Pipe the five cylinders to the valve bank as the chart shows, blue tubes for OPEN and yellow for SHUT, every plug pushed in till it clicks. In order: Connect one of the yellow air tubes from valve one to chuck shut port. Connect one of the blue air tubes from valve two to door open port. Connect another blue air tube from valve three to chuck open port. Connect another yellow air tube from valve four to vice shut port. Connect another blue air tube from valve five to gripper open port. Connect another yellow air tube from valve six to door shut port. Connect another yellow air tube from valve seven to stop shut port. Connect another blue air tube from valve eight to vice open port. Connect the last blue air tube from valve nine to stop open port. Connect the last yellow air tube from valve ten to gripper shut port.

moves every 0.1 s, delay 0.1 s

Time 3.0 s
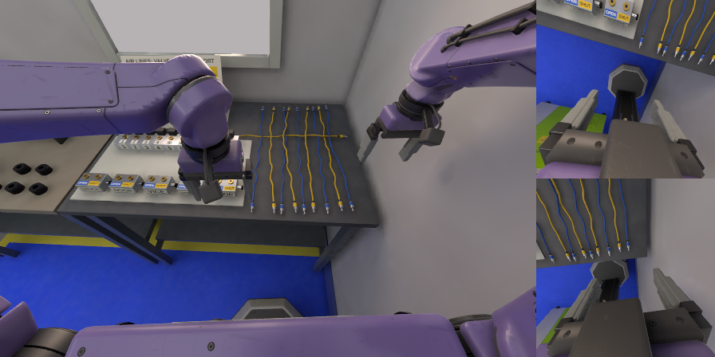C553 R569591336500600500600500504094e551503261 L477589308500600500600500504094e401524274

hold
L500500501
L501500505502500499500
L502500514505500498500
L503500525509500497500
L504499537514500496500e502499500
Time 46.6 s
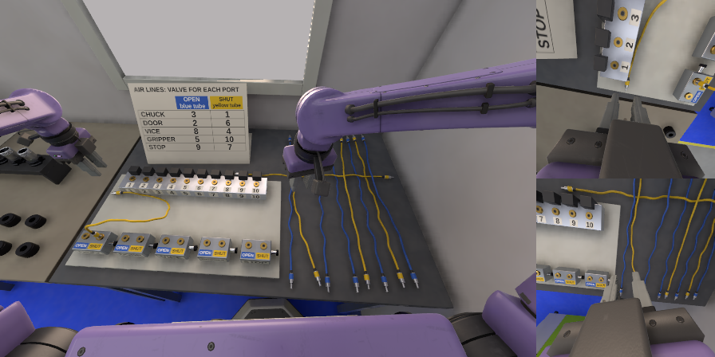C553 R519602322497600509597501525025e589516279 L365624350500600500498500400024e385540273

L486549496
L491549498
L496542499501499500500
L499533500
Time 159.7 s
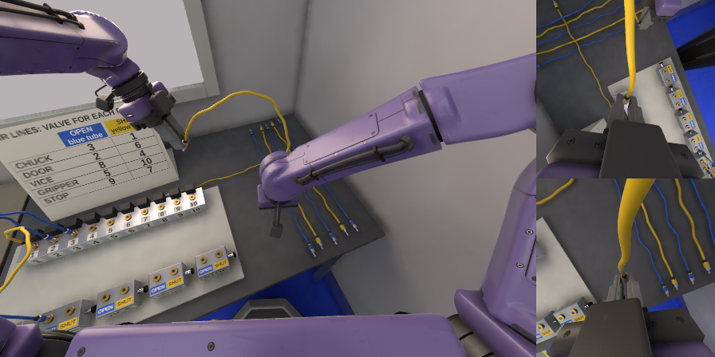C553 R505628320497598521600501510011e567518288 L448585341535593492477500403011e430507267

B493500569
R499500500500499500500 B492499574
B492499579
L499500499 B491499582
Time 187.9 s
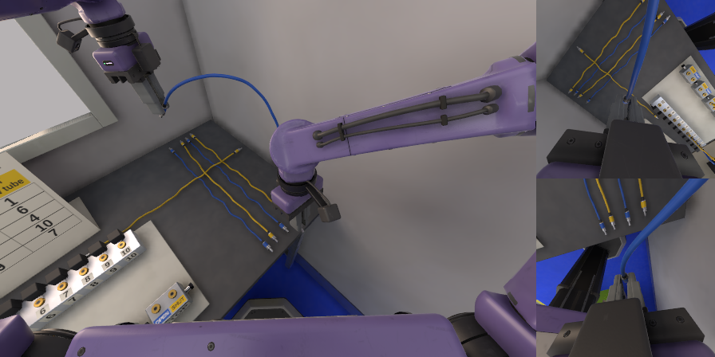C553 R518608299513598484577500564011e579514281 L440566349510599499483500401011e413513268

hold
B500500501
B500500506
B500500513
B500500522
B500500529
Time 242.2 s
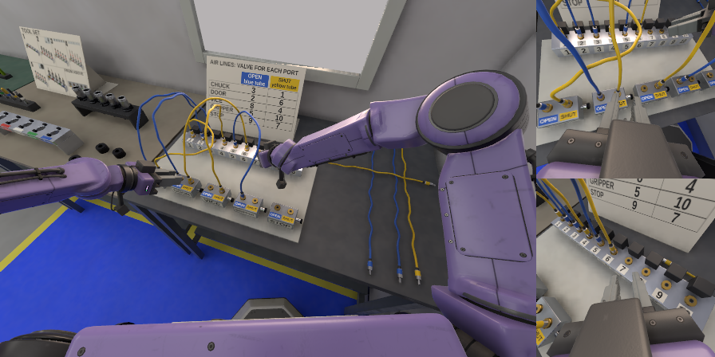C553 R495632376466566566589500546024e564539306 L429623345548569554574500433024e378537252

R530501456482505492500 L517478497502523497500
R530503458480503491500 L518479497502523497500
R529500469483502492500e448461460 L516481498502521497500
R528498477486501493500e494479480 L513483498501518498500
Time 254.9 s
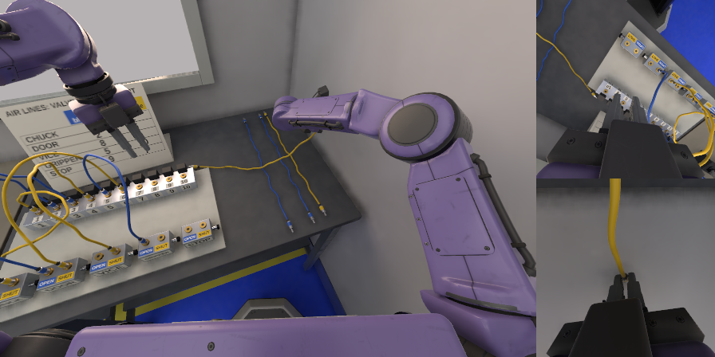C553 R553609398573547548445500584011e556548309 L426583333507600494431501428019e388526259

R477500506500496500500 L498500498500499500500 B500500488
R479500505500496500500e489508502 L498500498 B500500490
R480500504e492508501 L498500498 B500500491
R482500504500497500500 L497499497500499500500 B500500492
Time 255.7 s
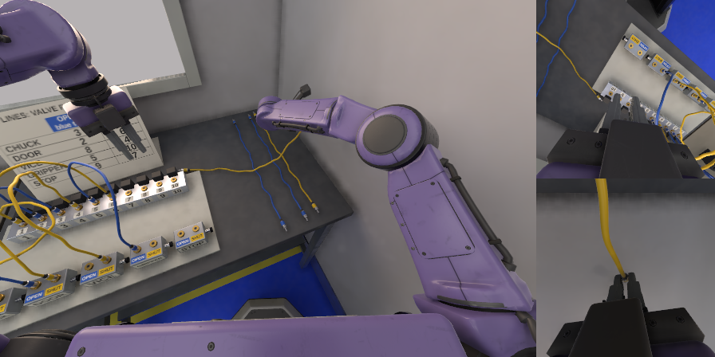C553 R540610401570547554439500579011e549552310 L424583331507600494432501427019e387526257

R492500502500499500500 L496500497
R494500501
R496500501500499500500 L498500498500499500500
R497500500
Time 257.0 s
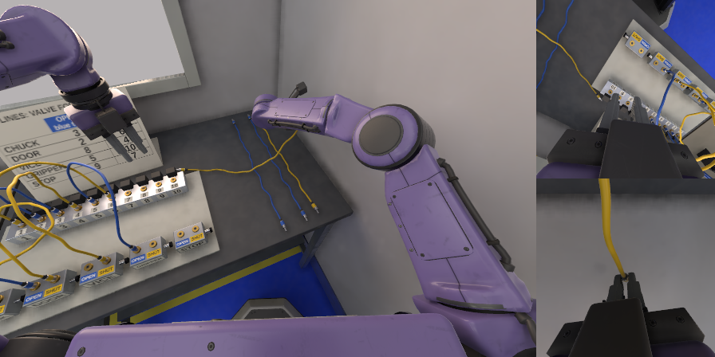C553 R538607400570547553440500580011e547552309 L424585332505600496434500425024e387526257

R518450472498513503500 L528538529514495516500
R519449469498514503500e514466487 L529541531515494517500
R518454466498514503500 L530542531515494517500
R517462464497515503500 L530542530514495517500
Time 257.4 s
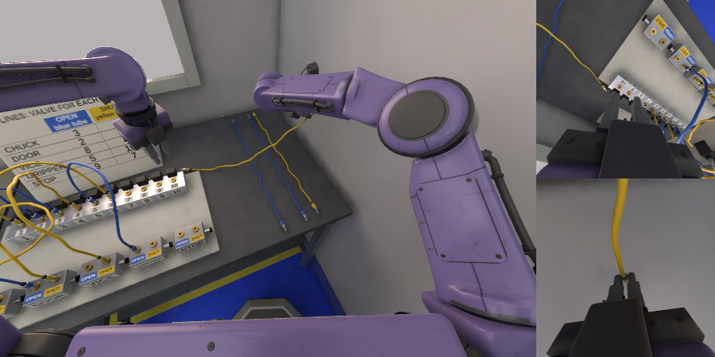C553 R543591392575551543451499587011e551540306 L432597341487599509439499421024e395522265

R517472459497516504500 L530542530514495517500e556494541
R517482454497518504500 L530542531514495517500e563500542
R516494448498519505500 L530541531514495518500e569506542
R515504444498520505500 L530540530514495518500e574513540
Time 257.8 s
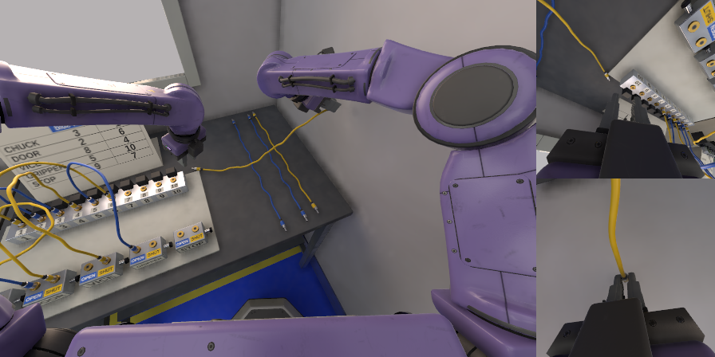C553 R549583378578555529466499594011e555531300 L441611351467592521444499417024e412520279

R515511441498521506500 L529540529513495518500
R516516439498522506500 L528541528512495517500
R516518438498522507500e509479480 L525542525511496515500
R515519438499522507500e511481480 L521543521509496513500
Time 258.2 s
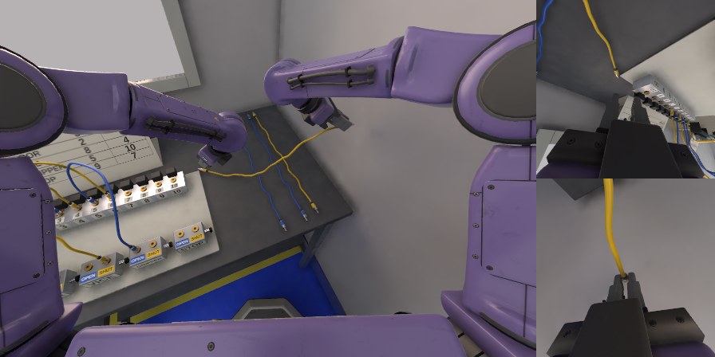C553 R554586360579560511487499599011e558522294 L450624361448580530449499414024e436526291

R515518437499522507500e514481480 L516545515507498509500
R514516439500521506500e514482479 L511545509505499506500
R512514447500519505500 L506539505503500503500
R508512458500515504500 L502531502
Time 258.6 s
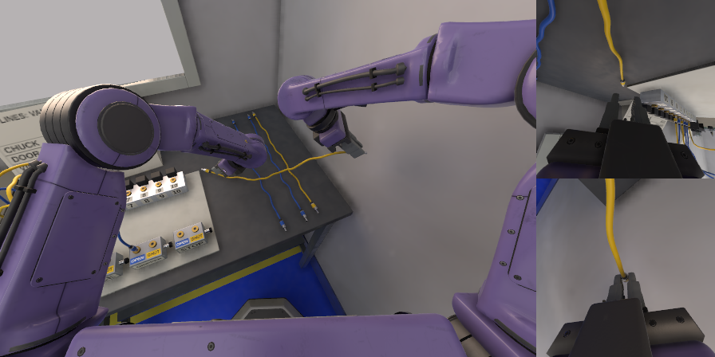C553 R559592340575566493510499599011e562516287 L455638366439572533452500412024e452538299

R505508474 L500519501
R502505487
R501502495499502501500
hold
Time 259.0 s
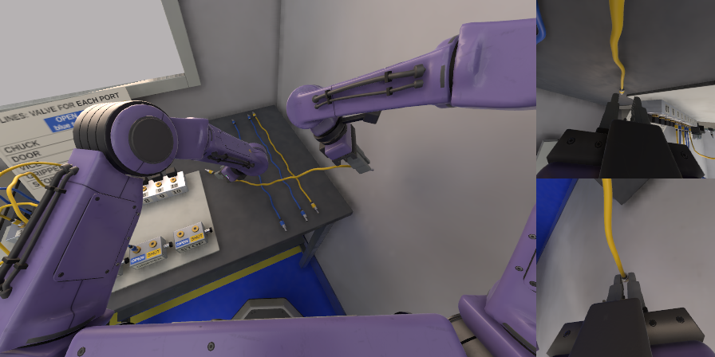C553 R560595331572568485520500598011e564513283 L455645366438571534452500412024e455544301

hold
hold
Le491504504
Le477508508
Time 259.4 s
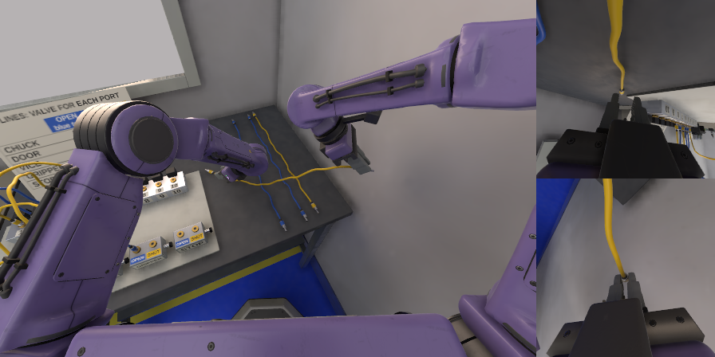C553 R561595331571568484521500598011e564513283 L455645366438571534452500412024e455544301

Le465515512
L499500500e459521513
Le458526512
Le460529510
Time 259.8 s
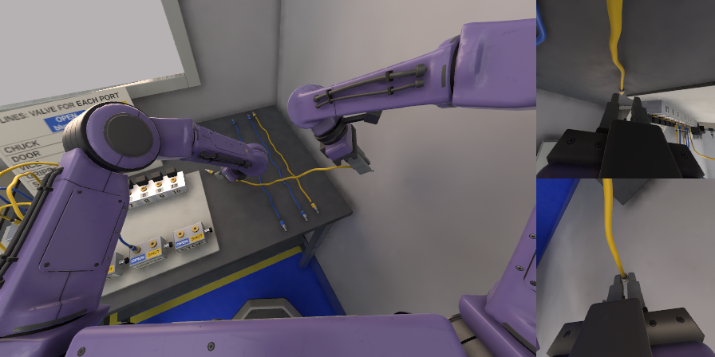C553 R561595331571568484521500598011e565513283 L455645366439571534452500412024e446548304

Le470524507
hold
hold
R500500500
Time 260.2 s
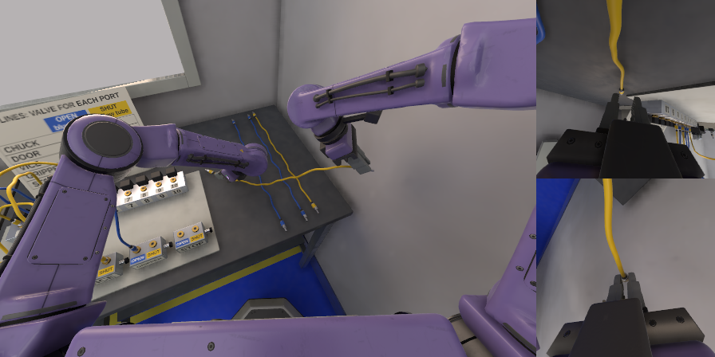C553 R561595331571568484521500598011e565513283 L455645366439571534452500412024e435556307

hold
hold
L495502503500499500500
L490505506500497500500
L483509512500495500500
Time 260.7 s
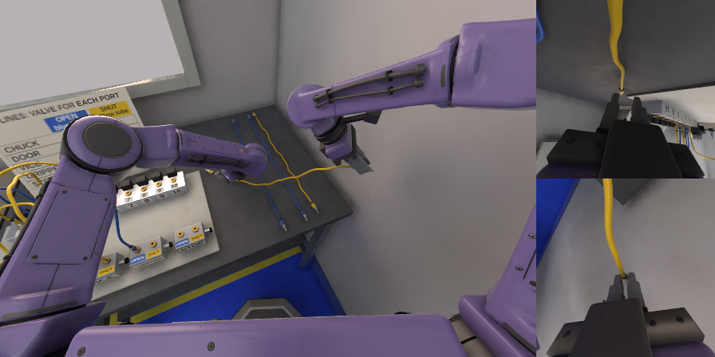C553 R560595331571568484521500598011e564513283 L455645367438571534452500412024e435556307

L479512516500494500500
L475513518500494500500e496519504
L475513518500494500500e495519503
L477513514e494516502
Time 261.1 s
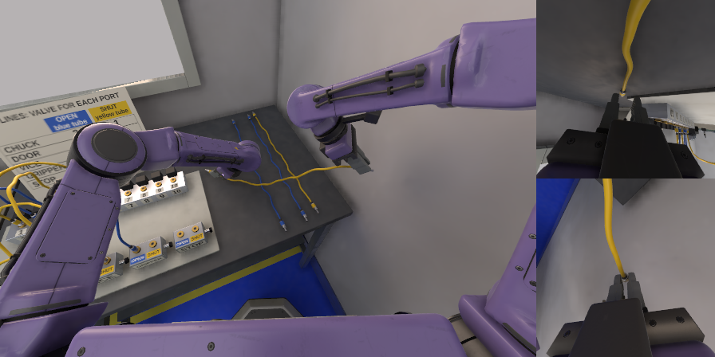C553 R560595331571568485521500598011e564513283 L448649371436571529458500409024e434560307

L481513511500497500500e495514501
L486511507
L490509504
L494506502
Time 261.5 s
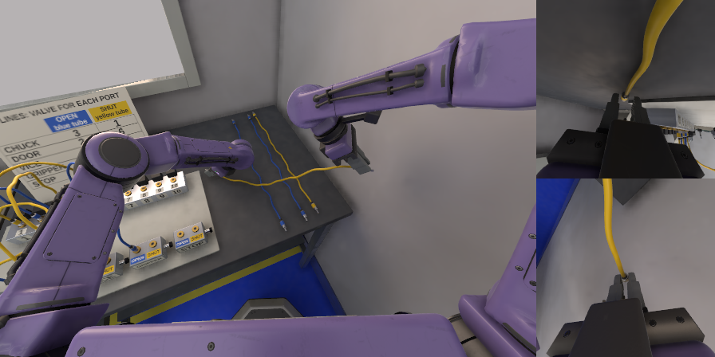C553 R560595331571568484521500598011e565513283 L442653375435571527461500408024e432565308

L497505501
hold
hold
hold
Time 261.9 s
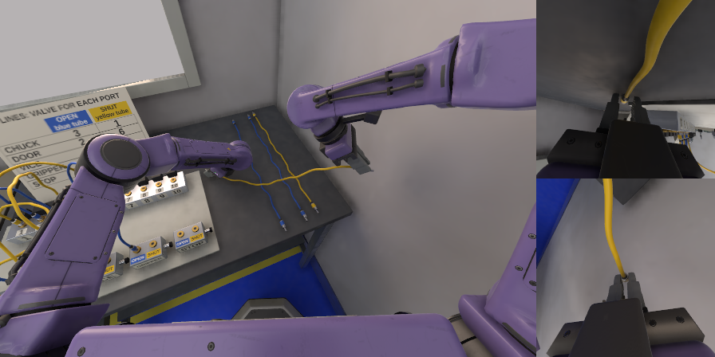C553 R560595331571568485521500598011e564513284 L441654376435571527461500408024e432567308

L499502500500500500476
hold
hold
hold
L499501500
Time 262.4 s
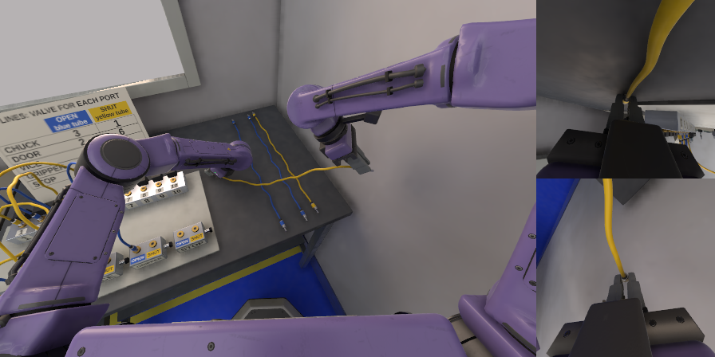C553 R560595331571568484521500598011e564513284 L441654376435571528461500408011e432566308

R498501501 L500496499
R496501502 L500489499
R492501503501501501500 L502478496499499499500
R489499504501502503500 L505471492498497496500
R485496506502504507500 L510470485497493492500
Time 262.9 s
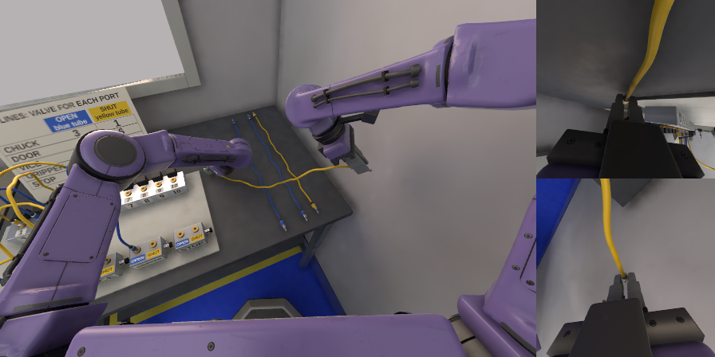C553 R559595332571569484521500598011e564514284 L441650375435571527461500408011e431564308

R481492509503505510500 L513475479496489489500e486480494
R478489512504507512500 L516479474495486486500
R477488513504508513500 L517482472495484484500
R477487514504509514500 L518482470495484482500
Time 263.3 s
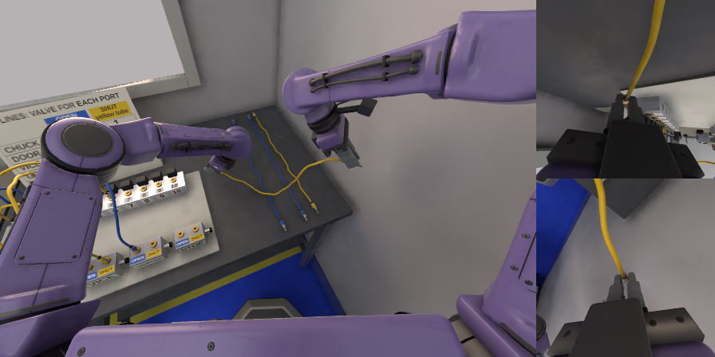C553 R553593335562576483527500596011e563514284 L445642368442580517472501404011e428557306

R476487513505509514500e505503503 L518483469496483482500
R476487514505508514500 L519482469496484482500
R475488514506508514500 L519482470497483482500
R476488514506508514500 L519481471498484481500
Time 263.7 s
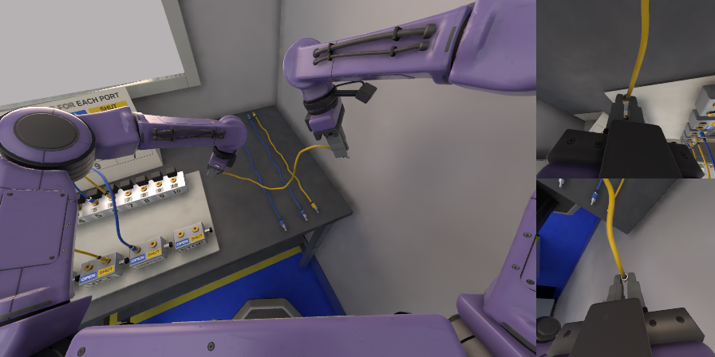C553 R545588339548586481536500593011e564514285 L451636359457590505490501401011e422551303

R475488514506509514500 L519481471499483481500e472487486
R475487514507509513500 L520481471500484481500
R474487515507508513500 L521481471501484481500
R474489517508507514500 L522482471502484481500
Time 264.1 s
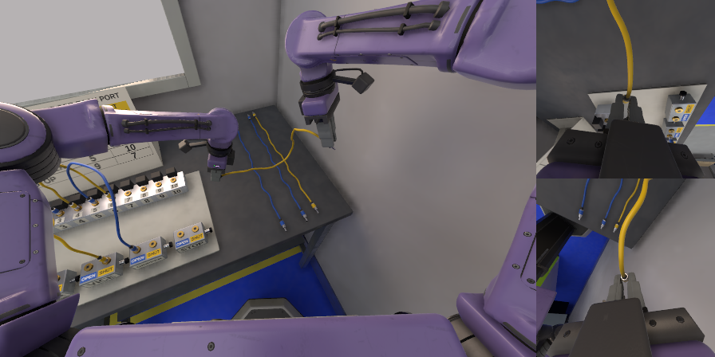C553 R537585344533593483546500589011e565515285 L457630349476597499508501400011e414546299

R473492519508506515500 L523483471502484481500
R473496522509504516500 L525484471503484482500
R471500525510502517500 L527486470504484482500e475496482
R470503528511500518500 L530487469505484482500
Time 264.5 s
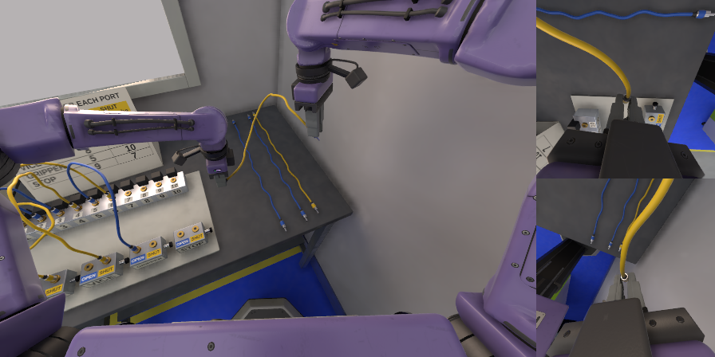C553 R528583350516598490551500586011e565516287 L465625340497600500526501403011e405542293

R468505530512499519500 L532487468506485482500
R467506531512498520500 L533487468506485482500
R467508532512498520500 L533487468507485482500
R466508532512498520500 L533488468508485483500e487493484
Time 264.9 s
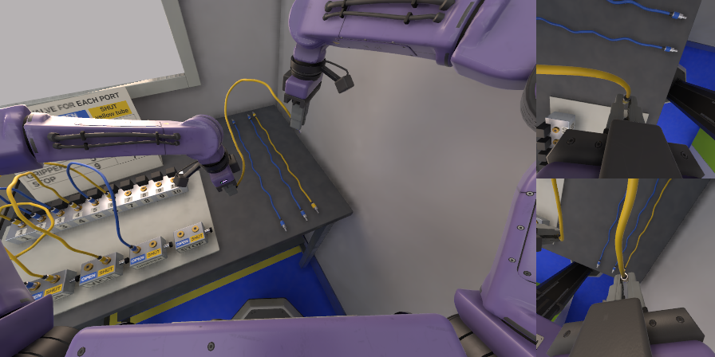C553 R518584359495600502550501586011e567519290 L475621330515598508543501409011e398540287

R467509532512498520500 L532488469508485484500e491492486
R472507528511498518500 L528489473508487486500
R478506522509498514500 L522491478506490489500
R487503513 L513495486
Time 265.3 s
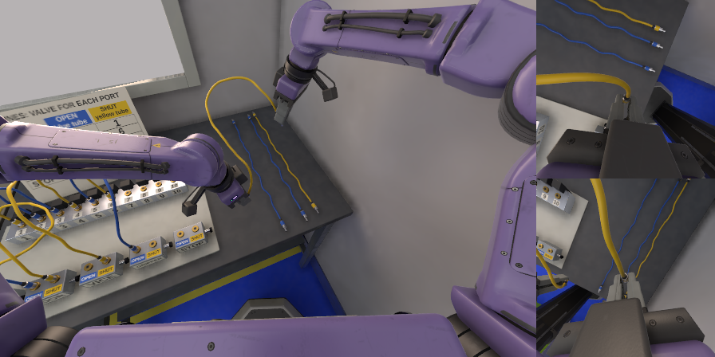C553 R507587369474596513548501588011e569523294 L485617321529593521557501418011e395537282

L506497493
hold
hold
hold
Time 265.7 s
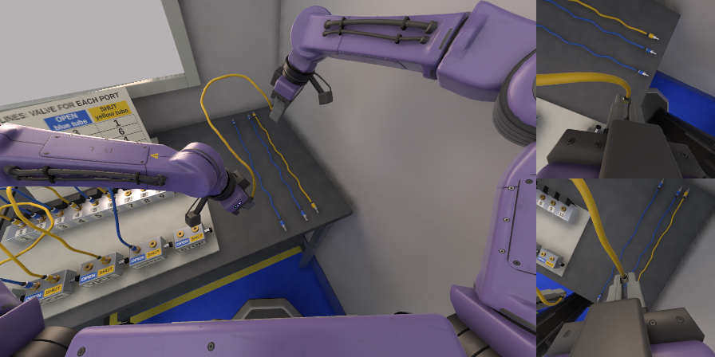C553 R505587372469594516547500588011e570525295 L487616318532592524560500420011e395536281

R500500500
hold
hold
hold
B500500505
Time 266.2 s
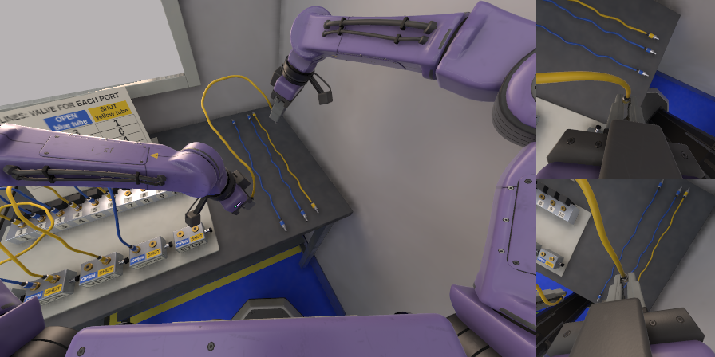C553 R505587372469594516547500588011e570525295 L487616318532592524560500420011e395536281

B500500516
B500500530
R498500500 B500500544
L498500499 B500500556
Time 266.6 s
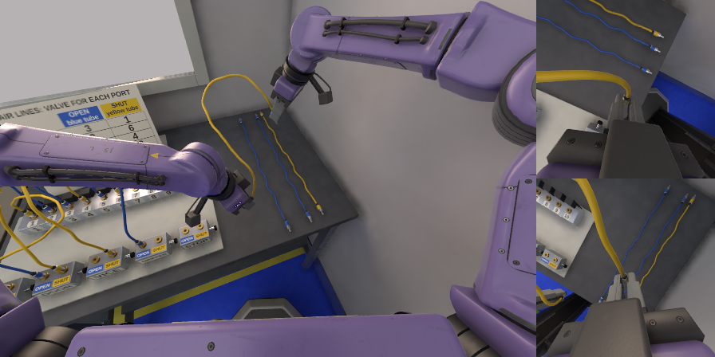C553 R505587372469594516547500588011e571525294 L487616318532592524560500420011e395536282

R497500499 L498500499 B500500566
B500500573
R499499499 B500500577
B500500580
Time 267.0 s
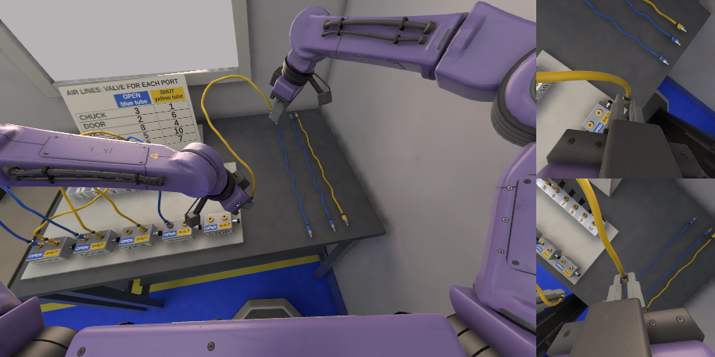C553 R504588371470594516547500588011e572525293 L487616318532592524560500420011e396536283

R499499500 B500500579
B500500577
B500500571
B500500563
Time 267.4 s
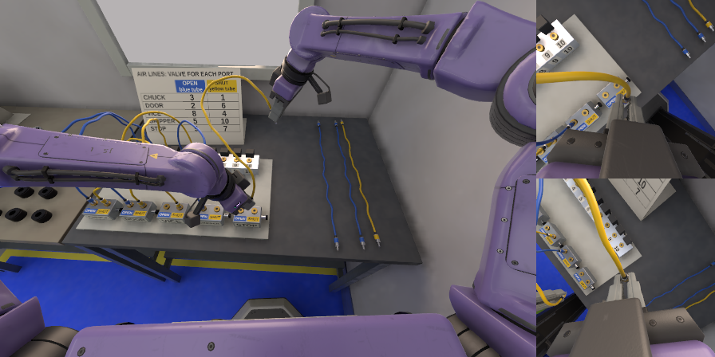C553 R504587372470594516547500588011e572525294 L487616318532592524560500420011e396536283

B500500552
R502500499500500501500 B500500540
R503500500 B500500527
R503500500 B500500513
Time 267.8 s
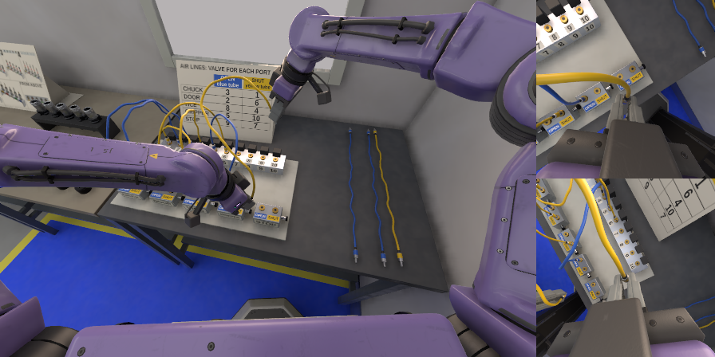C553 R504587372470594516547500588011e571525295 L487616318532591524560500420011e396536282

R503500500 L502500500
hold
hold
hold
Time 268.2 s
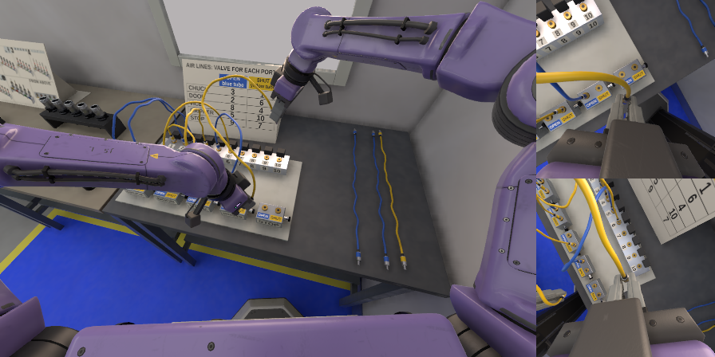C553 R505587372469594516547501588011e570525295 L487616318532592524560500420011e395536280

hold
R498506502502500502500 L503502503502497498500
R496514504503500505500 L508506507503493497500
R492526509505501510500 L514511512506487494500
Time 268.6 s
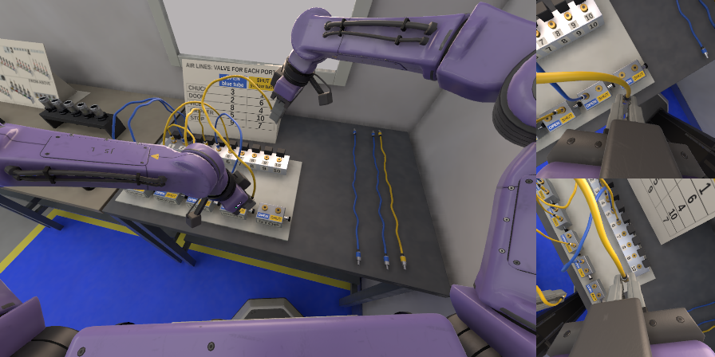C553 R505588372468593517547500588011e571525296 L488616319533591525561500421011e395536281

R488534512507501513500 L518515516508483493500
R484539514508502514500 L520516516509480491500e527495517
R482541515509503514500 L521515514510478491500e530500521
R478541514508505513500 L521512510510478491500
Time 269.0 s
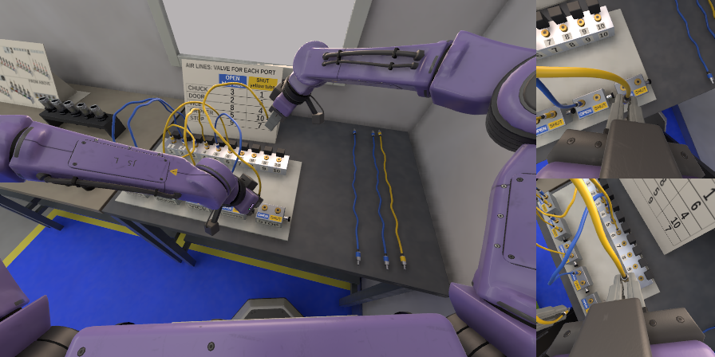C553 R500599376457587523548501588011e573529298 L493621324533586539575501433011e402533285

R475542514508506512500 L522509506510477492500
R472543512507507511500 L522506502510477493500
R470545511507508510500 L522504499510477494500
R468545510506509509500 L522503497510477495500
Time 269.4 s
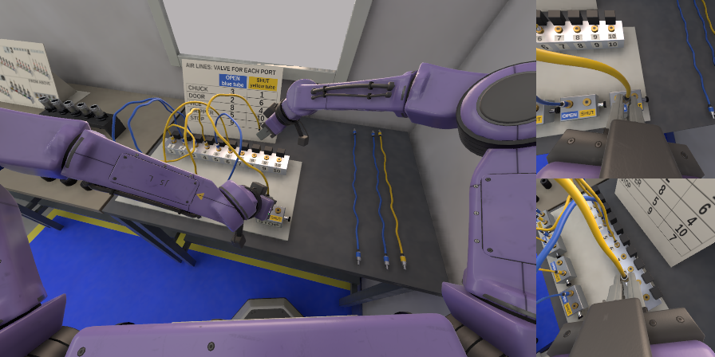C553 R492613380448579533554501584011e572536303 L500624326527579555589501455011e413534292

R468544511506509508500 L520504496510478496500
R470538512505507506500 L516508496508483497500
R473532513504505504500 L511513499505488498500
R477525514 L507517502503494499500
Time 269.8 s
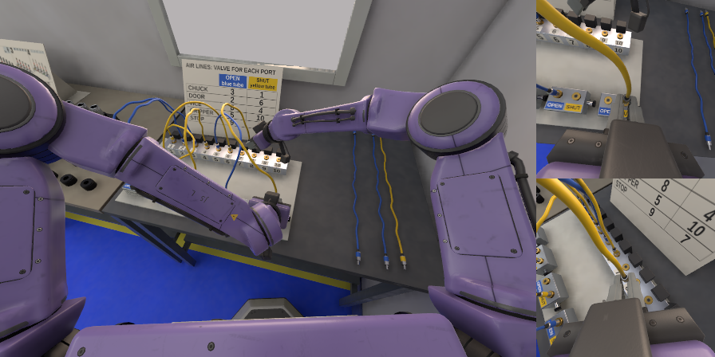C553 R482627384445572542561501579011e563543308 L506626325516571568597500476011e431533297

R479521514 L503520504
R483517513 L501519504
R486513511 L501516503e505514507
R492508507 L501511502
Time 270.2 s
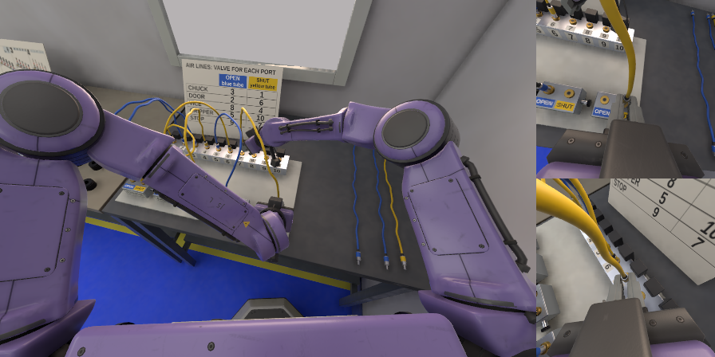C553 R476633388445571544562500578011e556551310 L507631326514570570598500480011e438537299

hold
R499501501
hold
hold
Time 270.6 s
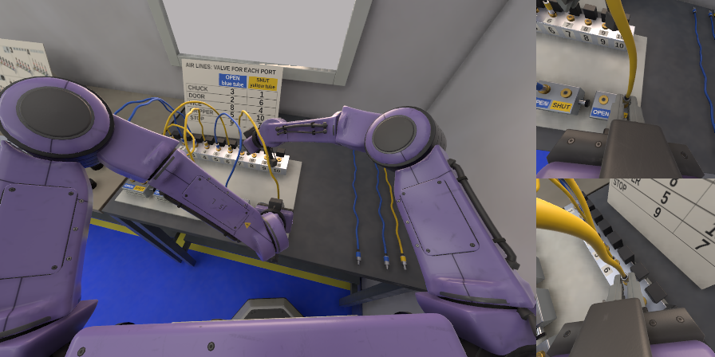C553 R474635389444571544562500578011e554554311 L507634326514570570598500480011e438539301

hold
hold
hold
hold
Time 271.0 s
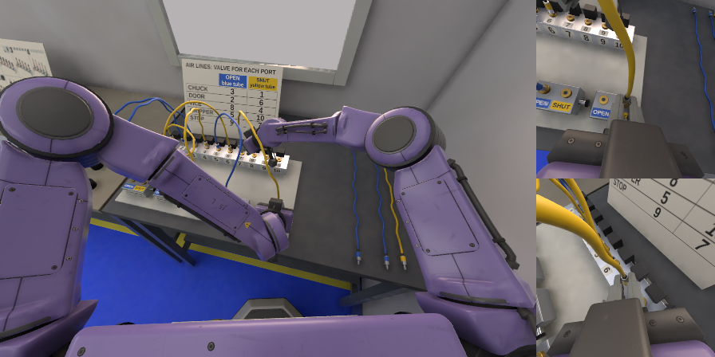C553 R474635389444571544562500578011e554554311 L507634326514570570598500480011e438539301

hold
R499502501 L501504500
R498505501 L502507500
R498509501 L502511500
R499511501 L501511500
R500510500 L500510499
